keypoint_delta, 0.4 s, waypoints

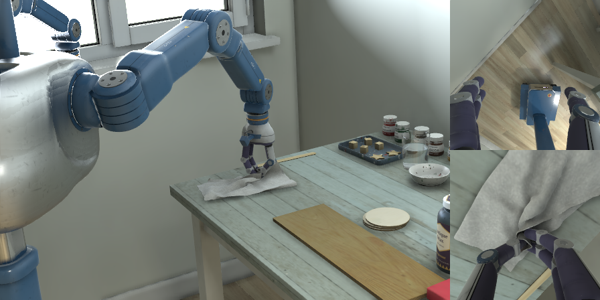R 40 737 1833, -2 100 1, -86 -3 50, 0, tips 0 -5 145, 12 7 146, -12 6 146. L -485 572 2032, 0 100 0, 95 0 -31, 126, tips 0 75 145, 12 -74 147, -12 -74 147. Camera 759, -3 34 94, 100 8 0

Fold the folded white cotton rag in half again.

R499500507520500476488499528t500481501i500516501m500516501 L501499500500501501500501501
